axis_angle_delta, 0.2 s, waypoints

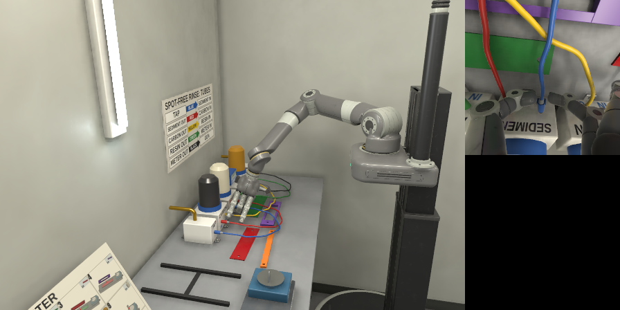R 638 22 831, 34 1 -94, -5 100 0, 18, tips 0 -22 158, 30 125 157, 0 19 160, -30 119 162. Base. Camera 228 1478 1570, 27 -91 -30, -96 -28 -3

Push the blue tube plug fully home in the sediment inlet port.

position: -0.2 0.1 0.0; rotation: 0.12 -0.99 0.02 2.7; gripper: 1.8; thumb: 0.0 -0.1 -0.1; index: 0.0 0.1 -0.1; middle: 0.0 -0.1 0.0; ring: 0.0 0.6 -0.5
base: 0.0 0.0 0.0
